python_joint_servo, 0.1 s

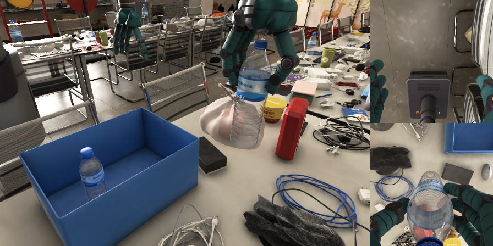R joints 54 48 20 35 -28 86 -134, 573 -896 390, -1 3 -100, 0 100 3, 85, tips 0 -60 232, 37 39 235, 0 53 234, -37 40 234. L joints -32 52 -20 88 -5 48 112, 718 -35 288, 0 0 -100, 0 -100 0, 202, tips 0 120 232, 37 -117 234, 0 -117 234, -37 -117 234. Torso joints 169. Camera -31 -1240 632, 60 62 -50, 72 -69 -1
right.servo_j([0.951, 0.838, 0.342, 0.614, -0.493, 1.496, -2.334])
right.gripper.move(0.085)
right.move_thumb(0.000, -0.060, 0.232)
right.move_index(0.037, 0.039, 0.235)
right.move_middle(0.000, 0.053, 0.234)
right.move_ring(-0.037, 0.040, 0.234)
left.servo_j([-0.558, 0.899, -0.342, 1.541, -0.088, 0.841, 1.957])
left.gripper.move(0.202)
left.move_thumb(0.000, 0.120, 0.232)
left.move_index(0.037, -0.117, 0.234)
left.move_middle(0.000, -0.117, 0.234)
left.move_ring(-0.037, -0.117, 0.234)
torso.move(0.169)

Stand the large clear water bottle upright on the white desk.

right.servo_j([0.948, 0.911, 0.326, 0.588, -0.508, 1.419, -2.332])
right.gripper.move(0.070)
right.move_thumb(0.000, -0.052, 0.231)
right.move_index(0.037, 0.035, 0.233)
right.move_middle(0.000, 0.047, 0.234)
right.move_ring(-0.037, 0.035, 0.233)
left.servo_j([-0.556, 0.900, -0.341, 1.537, -0.087, 0.847, 1.955])
